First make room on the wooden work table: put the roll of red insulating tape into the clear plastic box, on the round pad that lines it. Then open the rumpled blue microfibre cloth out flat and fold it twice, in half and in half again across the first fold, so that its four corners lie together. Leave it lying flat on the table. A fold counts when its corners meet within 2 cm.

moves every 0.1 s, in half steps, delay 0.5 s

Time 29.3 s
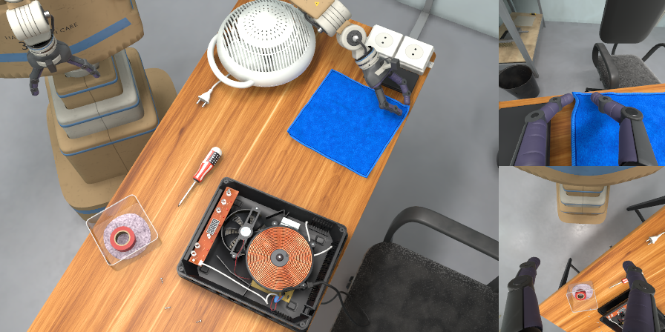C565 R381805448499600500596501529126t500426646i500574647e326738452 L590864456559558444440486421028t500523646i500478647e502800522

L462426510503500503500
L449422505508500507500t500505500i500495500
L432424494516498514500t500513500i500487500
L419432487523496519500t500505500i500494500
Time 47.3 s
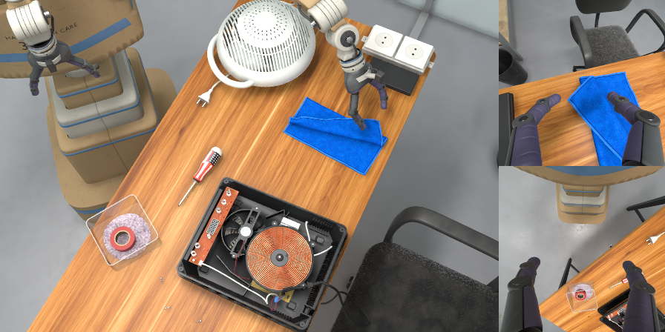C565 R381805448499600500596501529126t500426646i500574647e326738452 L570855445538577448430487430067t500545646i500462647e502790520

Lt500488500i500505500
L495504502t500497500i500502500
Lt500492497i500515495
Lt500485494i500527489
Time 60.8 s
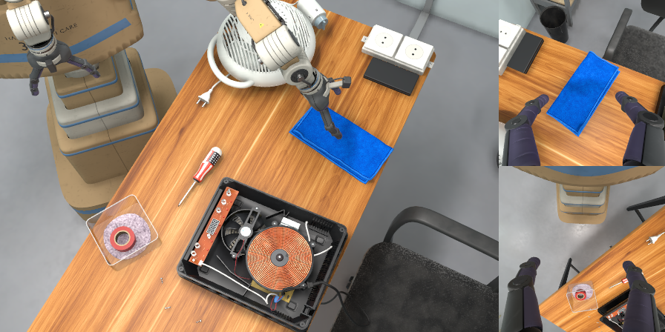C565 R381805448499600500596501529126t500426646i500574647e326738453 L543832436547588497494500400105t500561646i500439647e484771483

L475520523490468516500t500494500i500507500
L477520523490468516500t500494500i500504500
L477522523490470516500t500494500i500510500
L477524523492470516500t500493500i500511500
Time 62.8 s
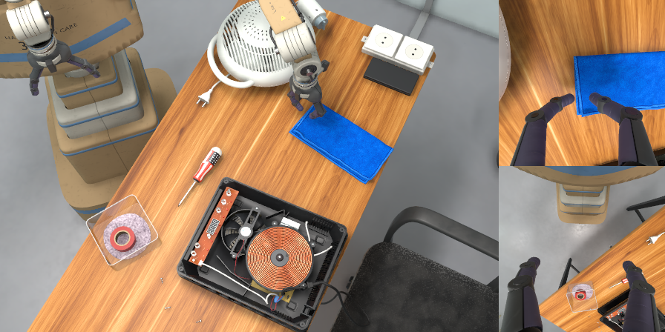C565 R381805448499600500596501529126t500426646i500574647e326738452 L525861452506600496576493436022t500519645i500481646e497781501

Lt500502501i500498501
Lt500503501
Li500497501
Lt500496501i500503501
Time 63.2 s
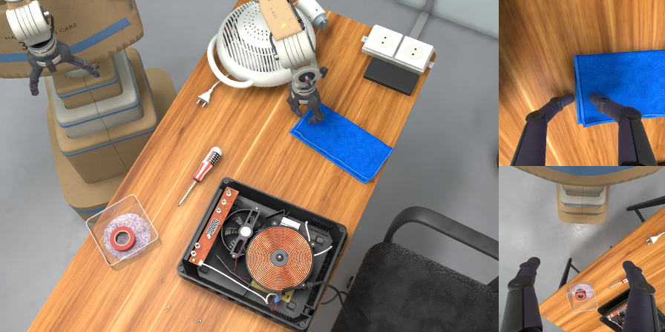C565 R381805448499600500596501529126t500426646i500574647e326738452 L525866452506600495576493436023t500520646i500481646e497783501

Lt500496500i500504500
Lt500495500
Lt500496499i500505499
Lt500490496i500513495
Lt500484493i500522490
Lt500485493i500520490
Lt500491497i500512495
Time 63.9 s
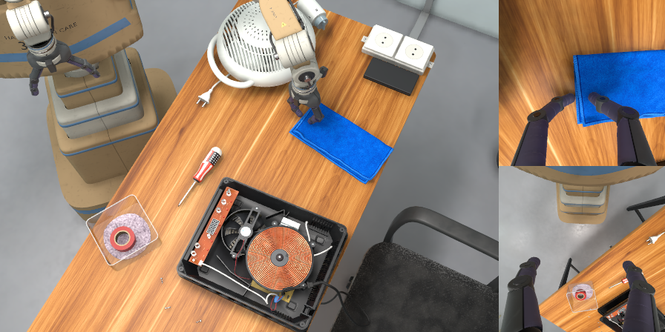C565 R381805448499600500596501529126t500426646i500574647e326738452 L525866451506600495576492436018t500518646i500483646e497783501

Lt500486494i500519490
Lt500484493i500521489
Lt500484492i500522488
Lt500484492
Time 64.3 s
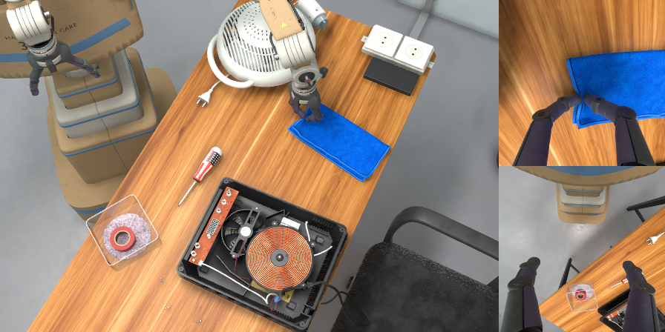C565 R381805448499600500596501529126t500426646i500574647e326738452 L525866452506600495576493436000t500509643i500493643e497783501

L500488500i500523488
L505468493
L513450488499500497500t500484492
L520442482498500495500
L529438474493500491500t500483492i500523487
L538436467488500487500
L545440463485500482500
L551448459482500479500t500483491i500524487
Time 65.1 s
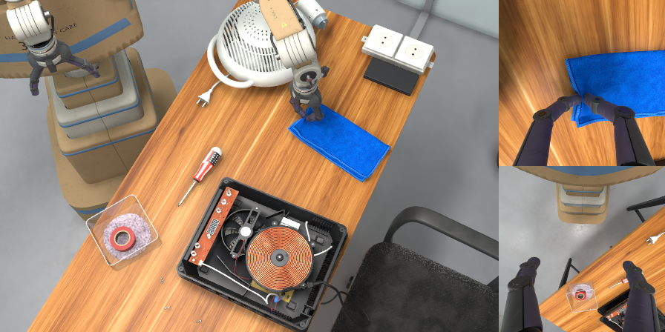C565 R381805448499600500596501529126t500426646i500574647e326738452 L527862450506600495576493436000t500509644i500493644e496781498

L553462455481500476500
L552482457480500473500
L546498462479500475500t500482491
L537508469482500479500
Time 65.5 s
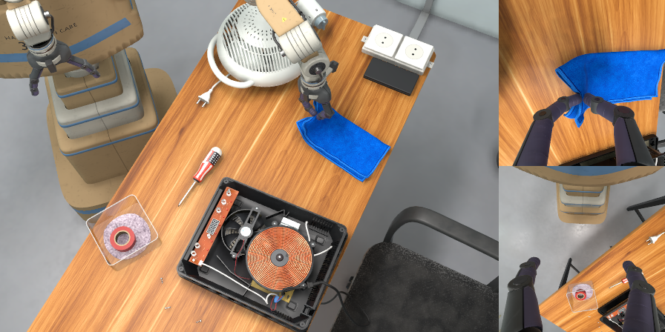C565 R381805448499600500596501529126t500426646i500574647e326738452 L534850444512599489576483437000t500509644i500493644e492776493

L522506480488500485500
L507502492
hold
hold
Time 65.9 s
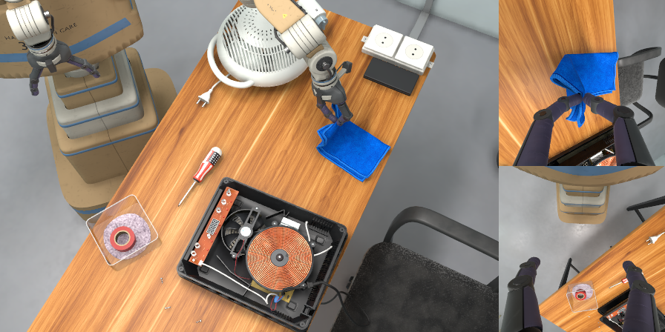C565 R381805448499600500596501529126t500426646i500574647e326738452 L546844434529593476571463440000t500509644i500493644e493777494

hold
hold
hold
hold
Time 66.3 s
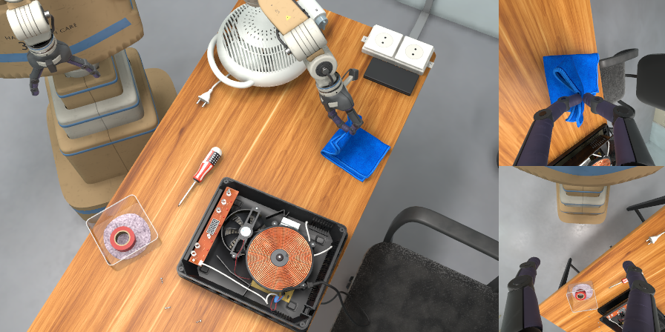C565 R381805448499600500596501529126t500426646i500574647e326738452 L551846430536588470567453443000t500509645i500493644e494779495

L510508495496500494500
L524522486491500488500
L531530484488500487500
L530528483486500486500
L524526487488500487500
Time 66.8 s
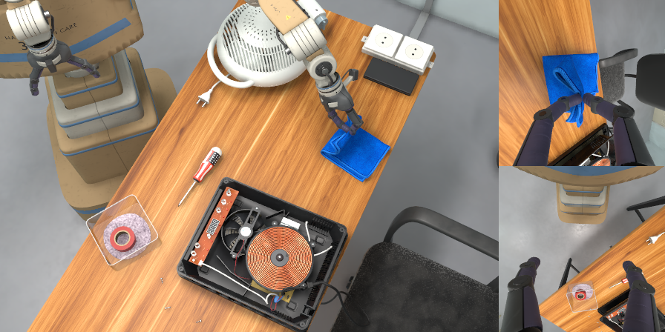C565 R381805448499600500596501529126t500426646i500574647e326738452 L551846430536588470567453443000t500509645i500493644e494779495

L517524489491500488500
L512524491493500491500
L507522494493500491500
L506524496493500491500
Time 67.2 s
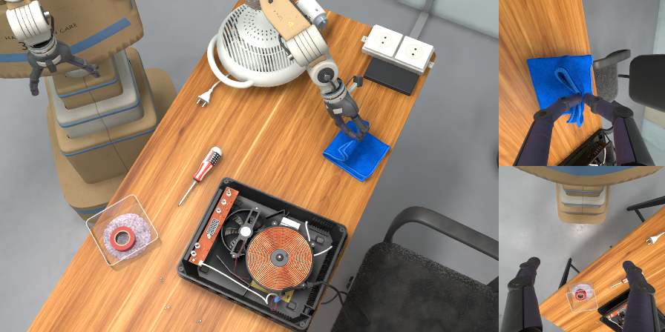C565 R381805448499600500596501529126t500426646i500574647e326738452 L558852426543583464563444447000t500509645i500493644e495784496

L506522496492500493500
L503510499
L497502501499500497500
L497496501
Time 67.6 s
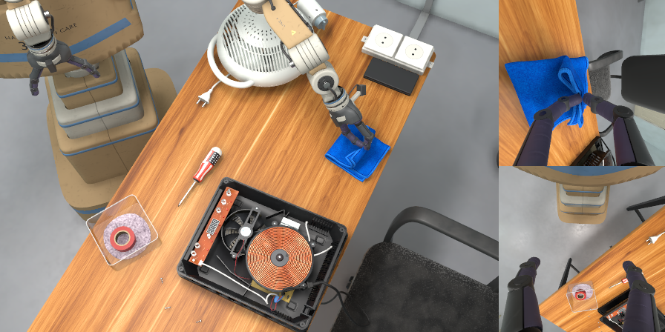C565 R381805448499600500596501529126t500426646i500574647e326738452 L561858424549577460559437450000t500509645i500493644e496789497

hold
hold
hold
hold
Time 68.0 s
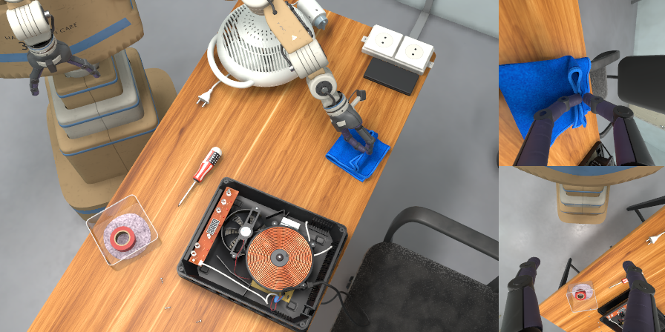C565 R381805448499600500596501529126t500426646i500574647e326738452 L563861423551574457557433452000t500509645i500493644e497792498

hold
L497494501
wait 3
L495484502
L496472500
L498472499498500499500
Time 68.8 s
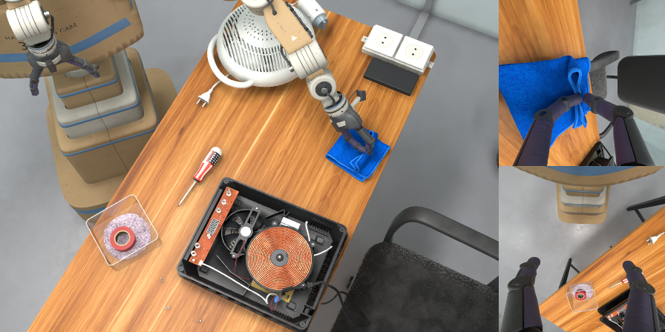C565 R381805448499600500596501529126t500426646i500574647e326738452 L563861423552574457557433452000t500509645i500493644e497792497

L501480498
L503496497499500497500
L504510495497500497500
L504516495497500497500
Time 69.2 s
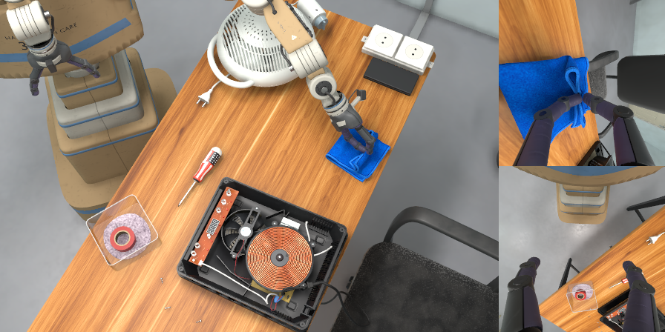C565 R381805448499600500596501529126t500426646i500574647e326738452 L563859422552574457557433452000t500509645i500493644e497791498

L503514497497500497500
L501506498
L497500501
hold
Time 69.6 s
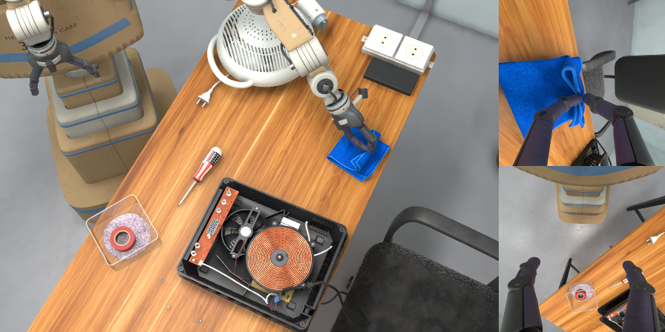C565 R381805448499600500596501529126t500426646i500574647e326738452 L564858421552573456556432453000t500509645i500493644e496791497

hold
hold
Lt500488494i500516492
Lt500500499i500501499
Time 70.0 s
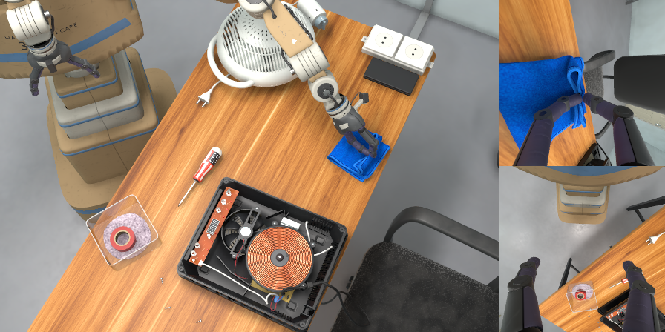C565 R381805448499600500596501529126t500426646i500574647e326738452 L565861420553572455555430454000t500509645i500493644e496793496

Lt500508501i500490502
Lt500510501i500488503
Lt500509502i500488503
Lt500504501i500495502
Li500499500
Lt500504500i500496500
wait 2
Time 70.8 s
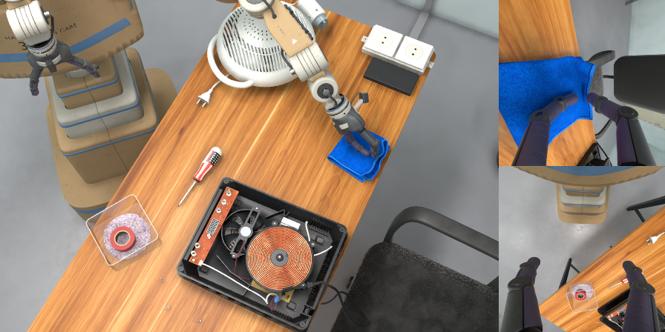C565 R381805448499600500596501529126t500426646i500574647e326738452 L565861420553572455555430454019t500518646i500483646e496793496

hold
Li500498500
hold
hold
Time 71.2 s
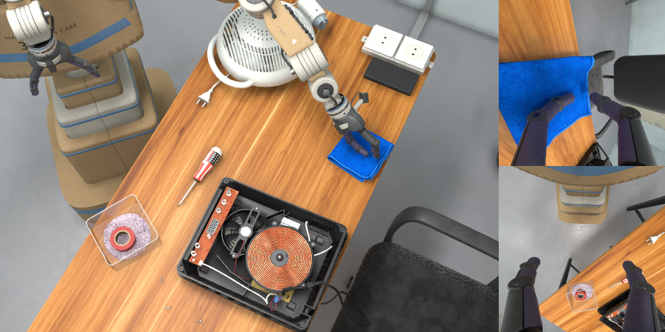C565 R381805448499600500596501529126t500426646i500574647e326738452 L565861420553572455555430454026t500522646i500479647e496793496

Li500498500
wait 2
L491470507
L488446510501500498500
R497498503 L486444503506506496500
L485458494511512493500i500501500
L489476490516518487500
L492488493519522483500t500498500
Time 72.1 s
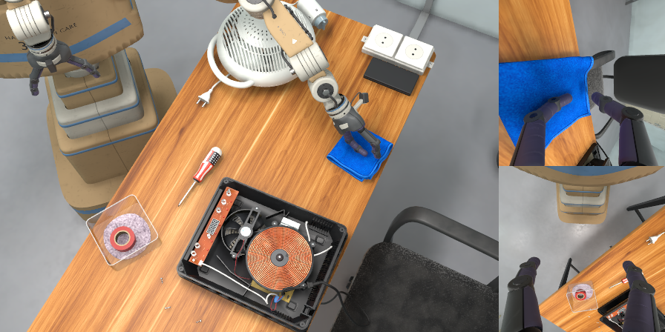C565 R381805447499600500596501529126t500426646i500574647e326738452 L565859421553572455555430454030t500523646i500477647e497792497

L494492493521524482500t500499500i500501500
L492492493520524482500t500499500e494504481
L492494493520524482500i500501500e495508485
L491496495522526480500t500499500e495508483
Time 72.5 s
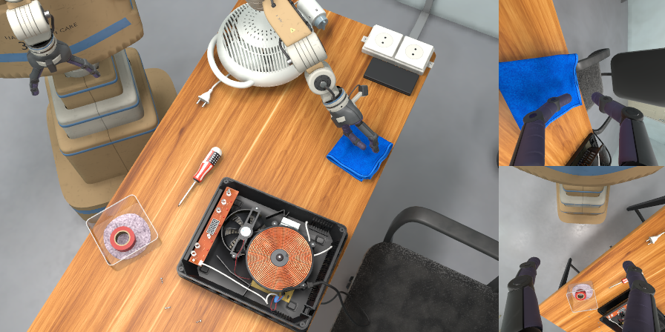C565 R381805448499600500596501529126t500426646i500574647e326738452 L562851420554572456547431445030t500523646i500477647e496787498

L492496493522526480500i500501500e493506485
L492496493520524482500e494506487
L494496493520524482500i500501500
L495498492521524482500t500499500
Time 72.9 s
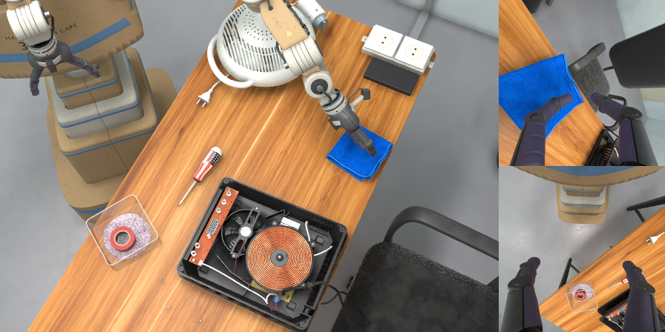C565 R381805448499600500596501529126t500426646i500574647e326738452 L562850418556571457527436428028t500522646i500478646e495787495

L493498491521524482500i500501500e492510482
L493498491520524482500e495512485
L494500493520524482500i500501500e495508485
L493498491522526480500t500499500e492506482
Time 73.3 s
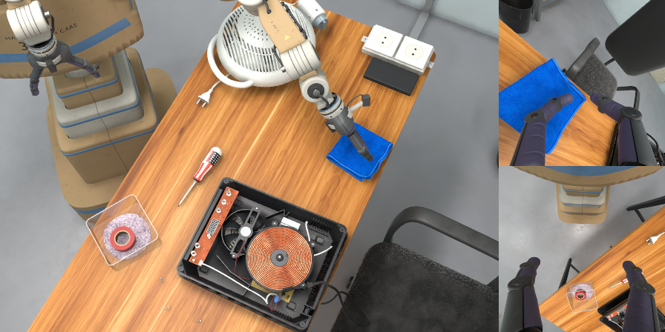C565 R381805448499600500596501529126t500426646i500574647e326738452 L561850416557570458503446416026t500521646i500479646e495787494

L493498491521526482500i500501500e491506484
L493498491520524482500e492508486
L492498493520524482500t500496499i500505499e495508490
L492498493521524482500t500499500i500501500e494508487
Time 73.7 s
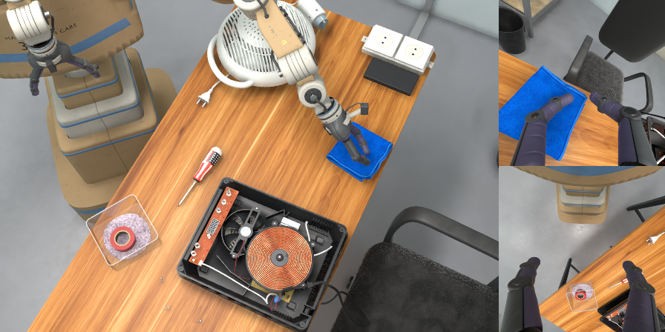C565 R381805448499600500596501529126t500426646i500574647e326738452 L560851414559569458481461410024t500520646i500479646e493788491

L492498493519522483500t500501500e494508487
L493498495513516488500t500502500
L494496498507510492500
hold
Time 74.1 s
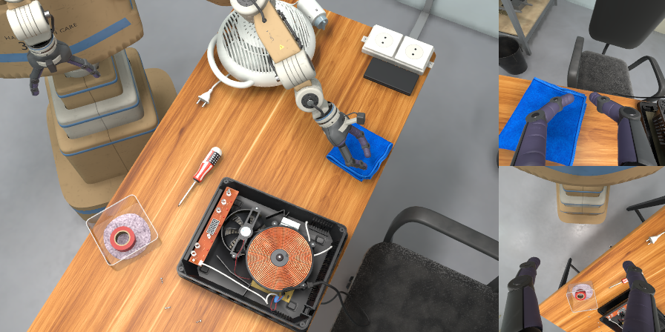C565 R381805448499600500596501529126t500426646i500574647e326738452 L559851411560568458460479411021t500519646i500481646e492788489

hold
hold
L487500519508504507500t500498499i500503499
L476504536514510514500t500493498i500510497
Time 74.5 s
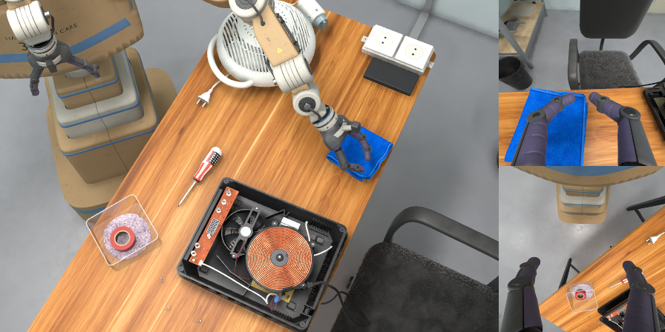C565 R381805448499600500596501529126t500426646i500574647e326738453 L559851410561567457448493415021t500519646i500482646e492789488

L469502544519514518500t500498499i500503499
L466502545522514521500t500493498i500511497
L465502543522514521500t500501501i500500501
L468506540521512518500t500493498i500510497
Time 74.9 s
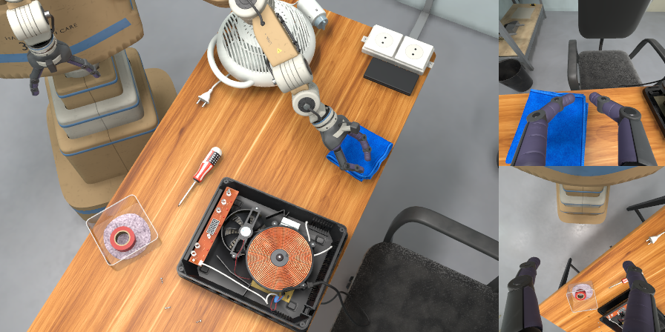C565 R381805448499600500596501529126t500426646i500574647e326738453 L558852411559568458447494416021t500519646i500482646e492788489

L476512530514508514500t500501501i500499501
L485514518508504507500t500493498i500510497
L489518513t500504502i500493503
L490522509
